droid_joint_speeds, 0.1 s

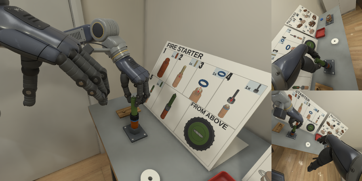R joints -62 63 34 115 -58 -116 -17, 424 -52 283, 0 0 -100, 100 0 0, 96, tips 15 -12 123, 21 106 124, 4 106 125, -13 107 122, -28 104 102. L joints 39 69 -72 84 73 -66 -7, 569 108 142, -1 -6 -100, -71 71 -3, 15, tips 15 -31 125, 22 -60 127, 6 -60 125, -10 -43 56, -22 -41 51. Torso joints 560. Camera 498 -287 421, 16 84 -51, 98 -20 -1

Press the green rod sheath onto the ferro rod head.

[0.01, 0.00, 0.01, -0.01, 0.01, 0.01, 0.00, 0.00, 0.000, 0.000, 0.000, 0.000, 0.000, 0.000, 0.000, 0.000, 0.000, 0.000, 0.000, 0.000, 0.000, 0.000, 0.000, -0.01, 0.00, 0.00, -0.01, 0.00, 0.00, -0.01, 0.80, 0.002, 0.020, 0.002, -0.009, -0.013, 0.004, 0.003, -0.017, 0.003, 0.000, 0.000, 0.000, 0.000, 0.000, 0.000, 0.000]
